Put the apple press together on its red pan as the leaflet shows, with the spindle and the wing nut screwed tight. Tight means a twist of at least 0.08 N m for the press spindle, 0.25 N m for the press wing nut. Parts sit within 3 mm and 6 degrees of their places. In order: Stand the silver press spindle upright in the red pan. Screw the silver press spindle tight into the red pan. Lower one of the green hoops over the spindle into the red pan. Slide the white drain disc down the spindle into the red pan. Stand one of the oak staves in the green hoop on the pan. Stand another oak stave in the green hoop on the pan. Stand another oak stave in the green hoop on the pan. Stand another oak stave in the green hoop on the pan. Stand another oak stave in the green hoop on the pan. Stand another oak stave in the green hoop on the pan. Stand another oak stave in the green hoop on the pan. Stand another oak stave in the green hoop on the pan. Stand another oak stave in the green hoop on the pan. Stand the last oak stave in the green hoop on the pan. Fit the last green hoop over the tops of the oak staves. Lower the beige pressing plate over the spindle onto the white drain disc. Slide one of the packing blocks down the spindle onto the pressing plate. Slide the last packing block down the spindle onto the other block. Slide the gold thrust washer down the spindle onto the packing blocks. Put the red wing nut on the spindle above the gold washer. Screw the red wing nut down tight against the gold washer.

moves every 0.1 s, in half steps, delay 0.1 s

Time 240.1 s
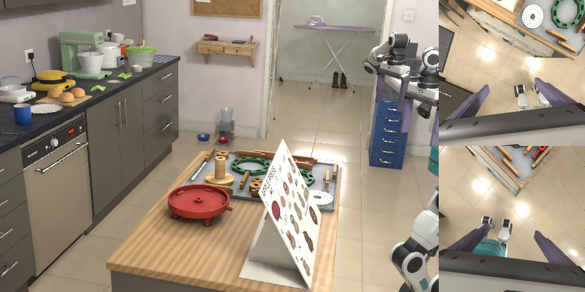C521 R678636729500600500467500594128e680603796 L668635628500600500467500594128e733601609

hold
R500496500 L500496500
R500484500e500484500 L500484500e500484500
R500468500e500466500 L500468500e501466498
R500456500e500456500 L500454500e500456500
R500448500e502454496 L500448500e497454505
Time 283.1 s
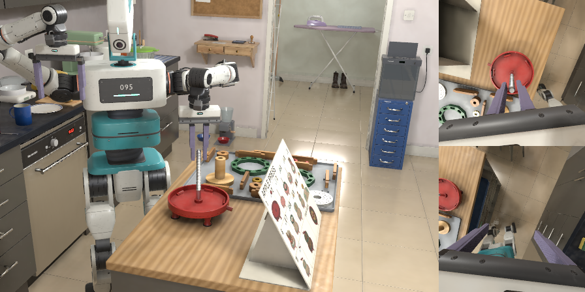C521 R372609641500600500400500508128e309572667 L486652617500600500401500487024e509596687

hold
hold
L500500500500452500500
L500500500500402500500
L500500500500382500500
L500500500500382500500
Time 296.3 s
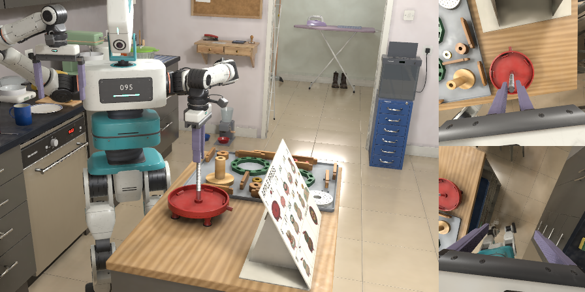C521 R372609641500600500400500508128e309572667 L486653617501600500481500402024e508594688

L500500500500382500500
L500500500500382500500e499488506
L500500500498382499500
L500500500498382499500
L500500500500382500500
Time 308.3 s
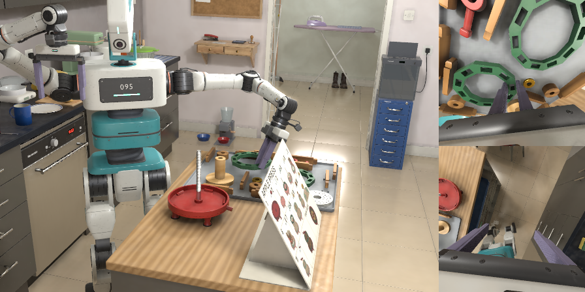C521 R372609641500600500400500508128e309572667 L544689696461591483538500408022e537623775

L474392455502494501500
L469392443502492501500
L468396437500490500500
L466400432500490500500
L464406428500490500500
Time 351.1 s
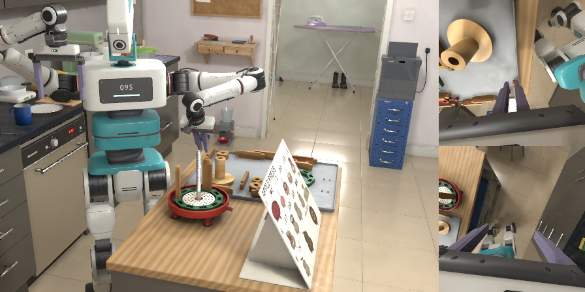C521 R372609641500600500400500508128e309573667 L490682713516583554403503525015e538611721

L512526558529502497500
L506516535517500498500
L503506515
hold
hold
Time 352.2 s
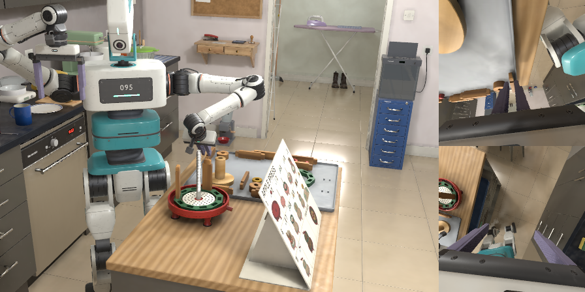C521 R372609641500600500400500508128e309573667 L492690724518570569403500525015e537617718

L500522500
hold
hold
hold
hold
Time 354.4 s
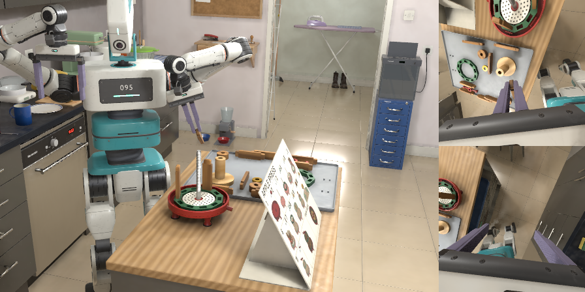C521 R372610641500600500400500508128e309573667 L482646672529595512405530491011e520577712

L480444385452486497500e466472487
L479448382449486498500e467478485
L478452379449484498500e465482481
L478458377448484499500e467488478
L478464377447486501500e474500472
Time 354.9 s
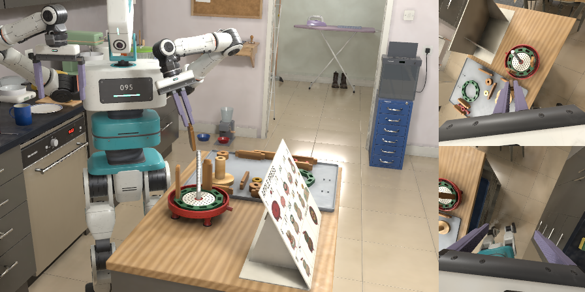C521 R372609641500600500400500508128e309573667 L477631641534591475410524465011e510570708

L480474385449488502500
L482482397454490505500
L486488420464494503500
L491494445476496503500
L495500472487498502500
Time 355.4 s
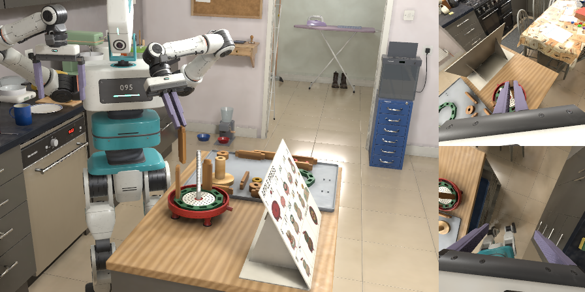C521 R372609641500600500400500508128e309573667 L472623612537574444414504449011e503571700

L498502492
hold
hold
hold
L500524500
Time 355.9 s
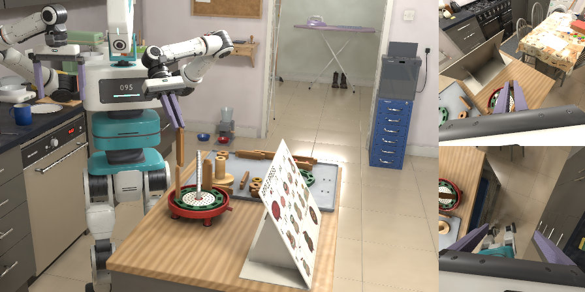C521 R372609641500600500400500508128e309573667 L471623608537571440415500448011e503571699

L499548502
L500570500498500499500
L500582500
L500588500
L499586502e500526479
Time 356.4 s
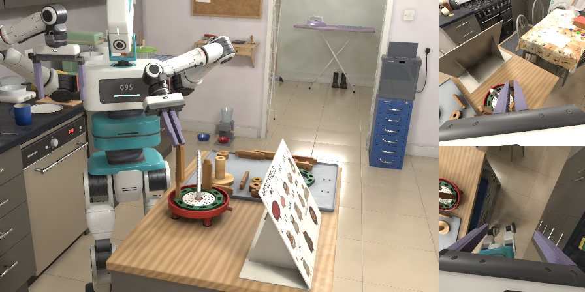C521 R372609641500600500400500508128e309573667 L471642608537570439415500448011e504578694

L499570502e498520483
L500550500
L500526500
L499510502
hold
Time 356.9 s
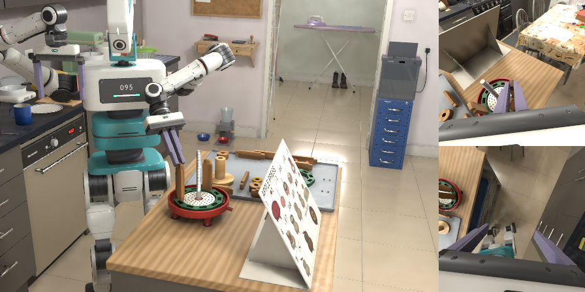C521 R372609641500600500400500508128e309573667 L471654608537571440415500448011e504581691

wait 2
L501500498
L498506499
L496510500502500501500
L497512501
L498510499
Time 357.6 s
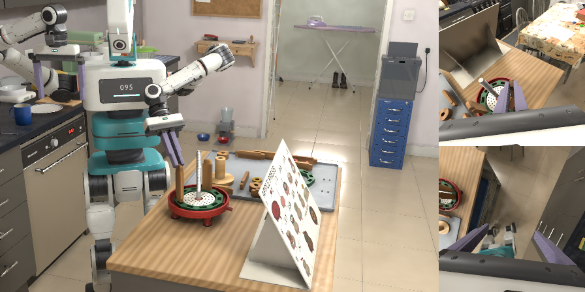C521 R372609641500600500400500508128e309573667 L471655608537571440415500448011e503582691

L500512500
L500512500
L499512502
L500512500
L500512500
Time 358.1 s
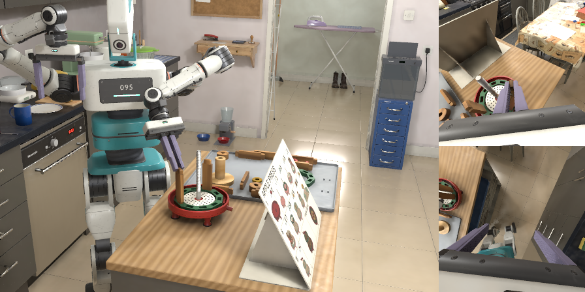C521 R372609641500600500400500508128e309573667 L471658608537571440415500448011e503583690

L500510500
L500508500
hold
hold
hold
L500500500
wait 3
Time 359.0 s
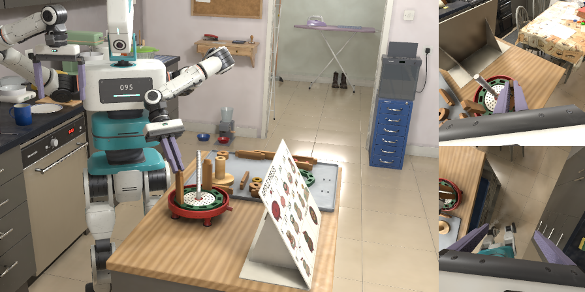C521 R372609641500600500400500508128e309573667 L471660608537571440415500448011e503584689

L500500500500500500514
L500500500500500500507
hold
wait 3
L500494500
L498476504
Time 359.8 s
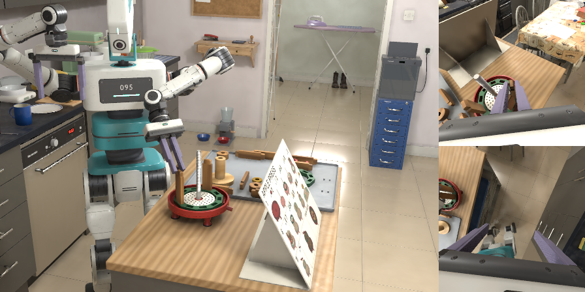C521 R372609641500600500400500508128e309573667 L471660608537571440415500448018e503584689

L501454512498498504500
L507434524496490512500
L521428536495482522500
L535434548491474534500
L545448556488468539500
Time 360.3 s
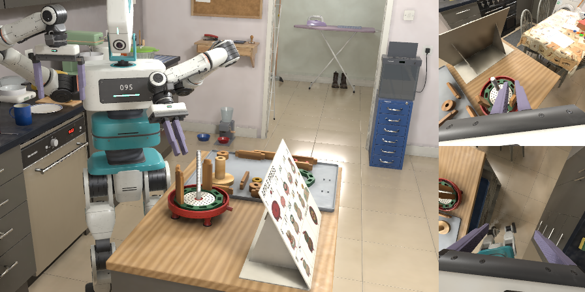C521 R372610641500600500400500508128e309573667 L475643616532574441423484438018e512579700

L548460558490464540500
L549470556490464540500
L549480556490464540500e555516575
L550488554493462539504
L549492549494462540500
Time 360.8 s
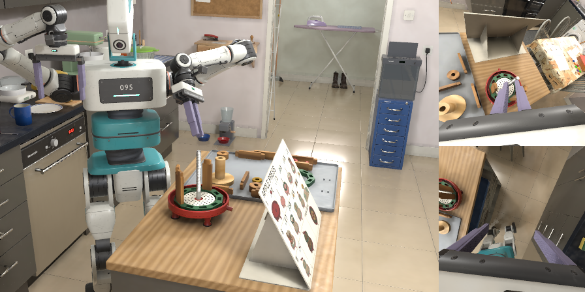C521 R372609641500600500400500508128e309573667 L487636630524578442455456422018e526581717

L551500545494464540500
L555506541495462538500
L559510538497462539500
L560514537497462539500
L562520540498462538500
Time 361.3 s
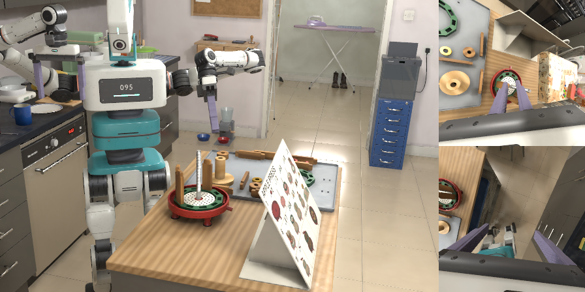C521 R372609641500600500400500508128e309573667 L501636642514582444504443418022e537593736

L562524545501462537500
L562528549501460537500
L561536555501460537500
L561546560502460538500
L557556562503460536500
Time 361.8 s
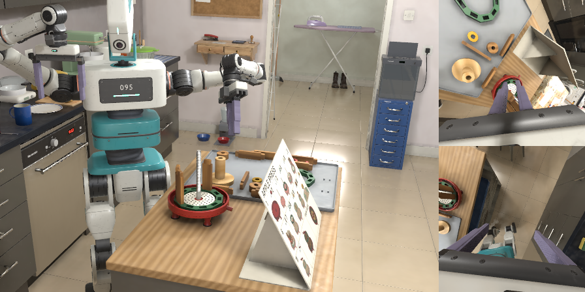C521 R372609641500600500400500508128e309573667 L518644656504585447552453429022e542610756

L554564565503460536500
L547576568506460535500e475576577
L540586569506462535500
L529594565505464532500
L519598562507468529500
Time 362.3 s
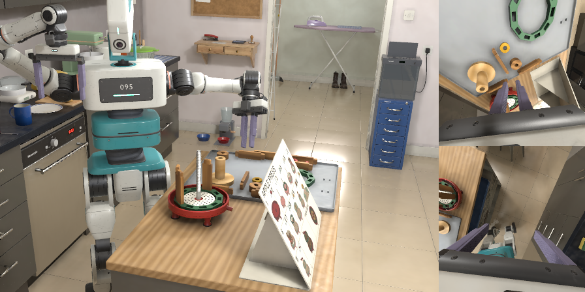C521 R372609641500600500400500508128e309572667 L531665674493586449586480454022e535630777

L509594555507472524500e459542555
L505582546507476520500e464536542
L503562533506484514500e473524529
L500538521502490508500
L500518509
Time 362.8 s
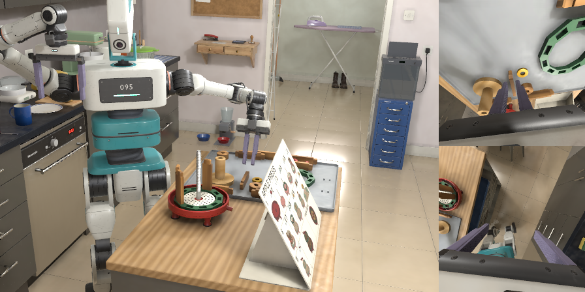C521 R372609641500600500400500508128e309572667 L533686687487586451596500473022e525641791

hold
L500500500
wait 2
L500518500
L500536500
L500542500
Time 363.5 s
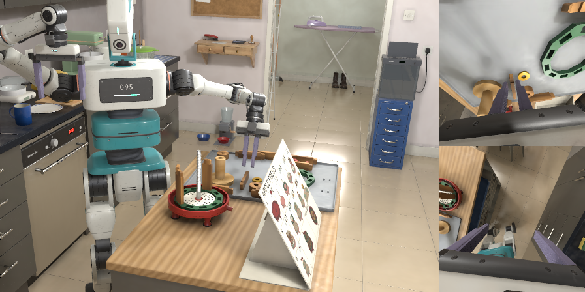C521 R372609641500600500400500508128e309572667 L533689687487586451597500474022e524642792

L500538500500500500478e497506501
L502524501e498506499
Le498504499
hold
hold
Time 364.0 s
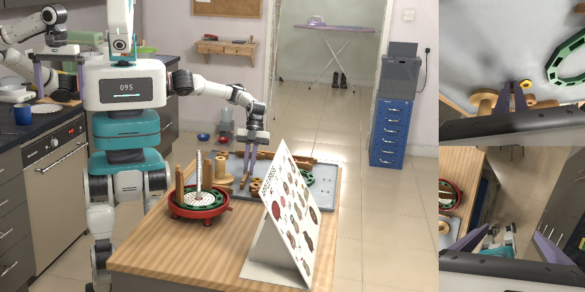C521 R372609641500600500400500508128e309572667 L533697687487586451597500474011e523643793

hold
L498480499
L496456498501498503500
L487438491505490512500e518492480
L477430483507482520500
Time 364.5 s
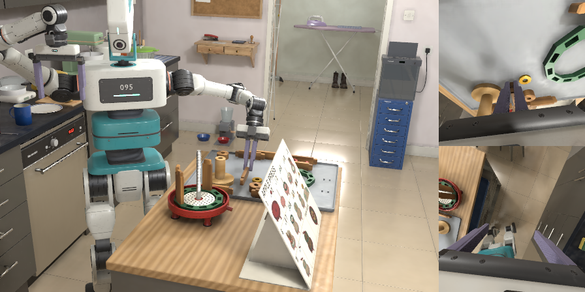C521 R372609641500600500400500508128e309572667 L532690687486587452597502476011e524642793

L468434476512476529500
L459446471514470537500
L457452466515466540500
L459454467516466538500
L459454467519466537500
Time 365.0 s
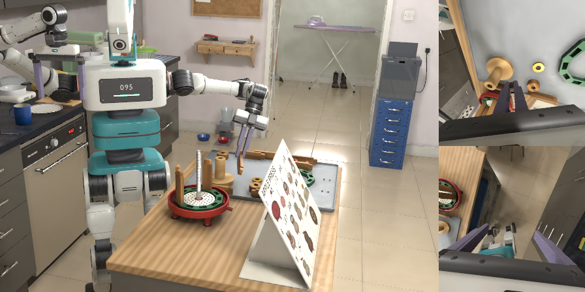C521 R372609641500600500400500508128e309572667 L522675679472586457594533504011e532635783

L458456468520466538500
L458460468521468536500
L459462467521468536500
L459464467524468536500
L460464469527468535500
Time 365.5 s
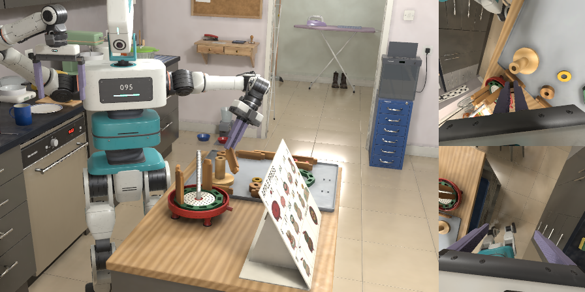C521 R372609641500600500400500508128e309572667 L511663670455581463571558540011e539624771

L461466468527470535500
L459468467527470535500
L458472468529470534500
L459472467532472533500
L459474467533472531500e501466455
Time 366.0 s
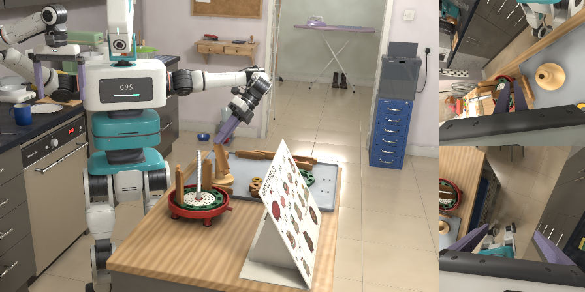C521 R372609641500600500400500508128e309572667 L500655662439573469535560573011e542615759

L461476468533472531500
L461476468533474531500
L460480469536476531500
L460484469539476530500
L461486468539476530500
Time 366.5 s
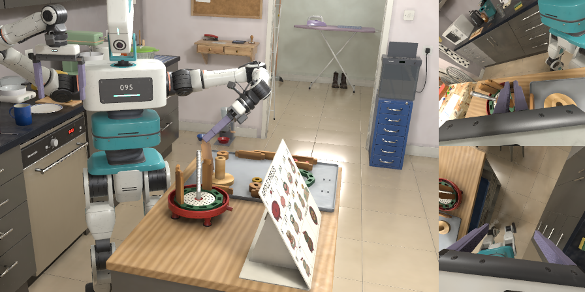C521 R372609641500600500400500508128e309573667 L489648653426562475499536593011e542607746

L462488468537480529500
L465490472534482525500
L473494479528486520500
L481496485520490513500e494492477
L490498493510494507500e497492489
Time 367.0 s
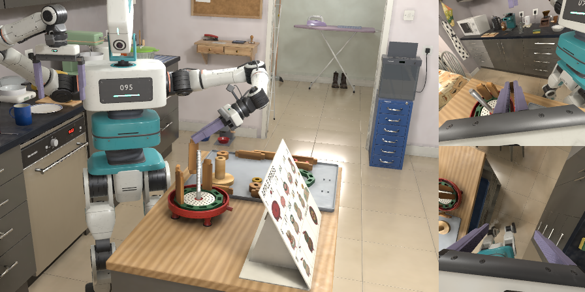C521 R372609641500600500400500508128e309573667 L480646645416551480478503598011e540604734

L497498496
hold
hold
L503510490
L506520476
L508526464
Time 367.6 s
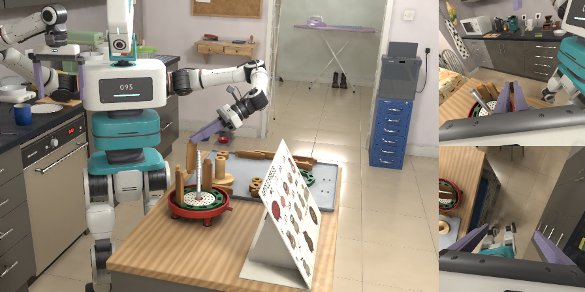C521 R372609641500600500400500508128e309572667 L479646644416550480476500597011e539603732

L509528457
L508526464
L505518473
L503508486
hold
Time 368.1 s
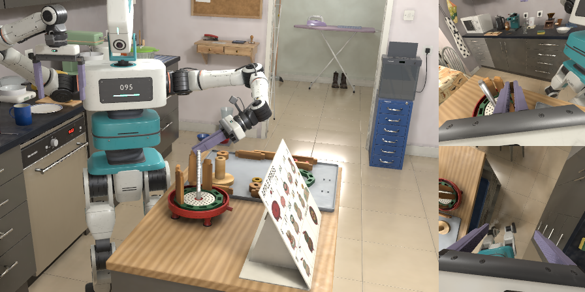C521 R372609641500600500400500508128e309572667 L481653634416550480477500597011e537605722

hold
hold
hold
L500504500
L503508499501502498500
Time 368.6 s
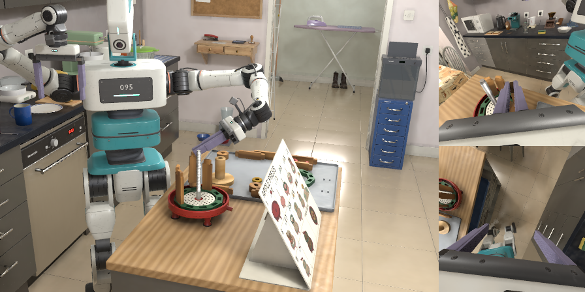C521 R372609641500600500400500508128e309572667 L482653634416550480477500597011e537605721

L503510499
L503512499
L501512498
L500512500
L500512500
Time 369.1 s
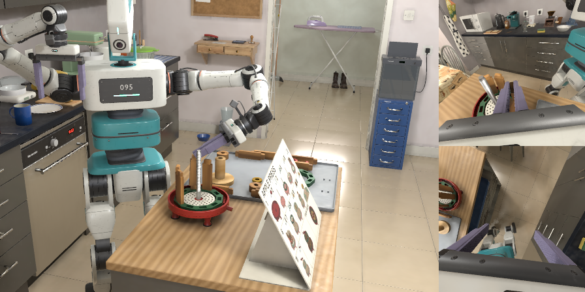C521 R372609641500600500400500508128e309572667 L482656634416550481477500597011e536606720

L500518500
L500500500
hold
L498500499
hold
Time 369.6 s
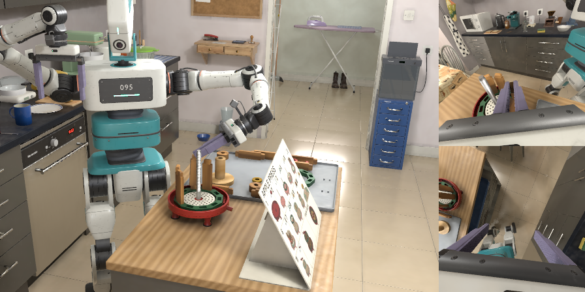C521 R372610641500600500400500508128e309573667 L482656634416551481477500597011e537606720

hold
hold
L498494499
L497488501
hold
L502496501
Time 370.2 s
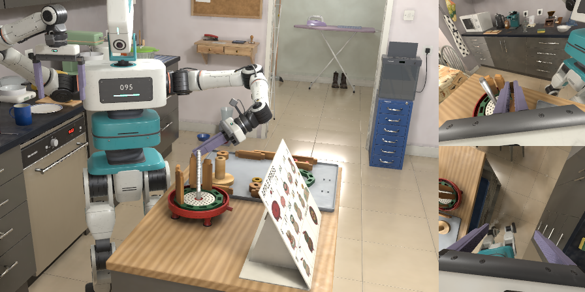C521 R372609641500600500400500508128e309572667 L482654634416551481477500597011e536606720

hold
hold
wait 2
L498504499
L498510499
L498512499503502499500
